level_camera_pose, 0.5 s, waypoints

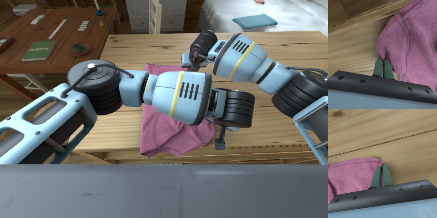R 133 430 512, -2 88 47, 100 0 3, 6. L 192 432 218, 15 93 34, -89 -3 46, 4. Base. Head 0 58. Camera 1268, 0 85 53, 100 0 0
R533607378498588547600500503006 L548608304515593534411497546004 B500500500 E500500

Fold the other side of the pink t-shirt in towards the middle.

R532608378498588547600500503007 L547609305515593534411497546000
